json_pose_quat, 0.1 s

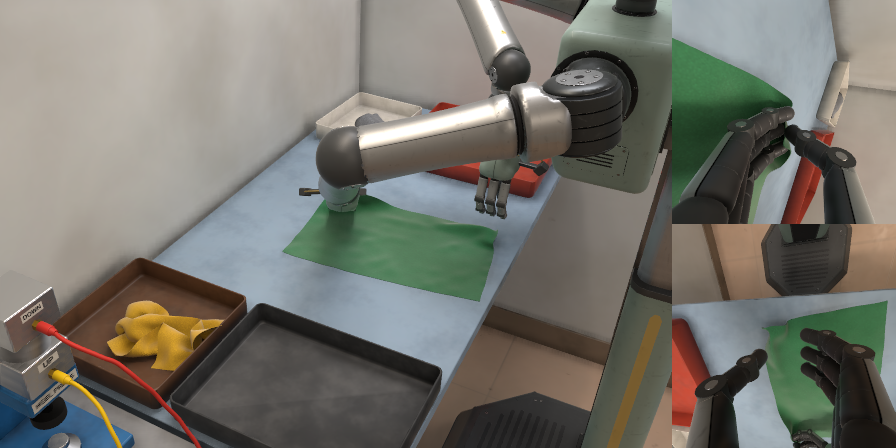R 237 -44 133, -1 -14 -99, 1 99 -14, 38, tips 0 -28 145, 23 27 146, 0 27 146, -23 27 146. L 604 -41 49, 36 -74 -57, 22 -53 82, 0, tips 0 10 143, 23 2 145, 0 -7 148, -23 0 145. Base. Camera -46 1226 933, 39 -73 -56, -88 -47 0
{"right": {"position": [0.237, -0.044, 0.133], "rotation": [0.007, -0.005, -0.998, 0.069], "gripper": 0.038, "thumb": [0.000, -0.028, 0.145], "index": [0.023, 0.027, 0.146], "middle": [0.000, 0.027, 0.146], "ring": [-0.023, 0.027, 0.146]}, "left": {"position": [0.604, -0.041, 0.049], "rotation": [0.450, 0.866, 0.186, 0.112], "gripper": 0.000, "thumb": [0.000, 0.010, 0.143], "index": [0.023, 0.002, 0.145], "middle": [0.000, -0.007, 0.148], "ring": [-0.023, 0.000, 0.145]}, "base": [0.000, 0.000, 0.000]}

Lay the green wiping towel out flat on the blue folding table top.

{"right": {"thumb": [0.000, -0.029, 0.145]}, "left": {"position": [0.608, -0.046, 0.049], "rotation": [0.445, 0.873, 0.172, 0.102], "thumb": [0.000, 0.007, 0.142], "middle": [0.000, 0.000, 0.145]}}
